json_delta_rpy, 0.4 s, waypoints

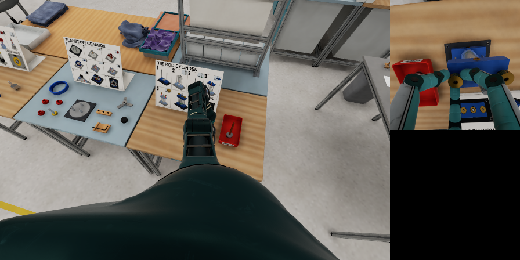R 545 56 956, 0 0 -100, 60 80 0, 23, tips 0 -19 152, 17 10 153, -18 10 153. Base. Camera 95 14 1720, 48 11 -87, 21 -98 0

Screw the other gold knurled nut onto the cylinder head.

{"arm": {"position": {"x": -0.1, "y": -0.2, "z": -0.3}, "rotation": {"roll": 0.0, "pitch": 0.1, "yaw": 4.8}, "grip": 0.03, "thumb": {"thumb_x": 0.0, "thumb_y": 20.5, "thumb_z": -11.7}, "index": {"index_x": -27.3, "index_y": -15.5, "index_z": -18.9}, "middle": {"middle_x": 26.7, "middle_y": -15.4, "middle_z": -18.9}}, "base": {"forward": -0.1, "left": 0.0, "turn_left": 0.0}}
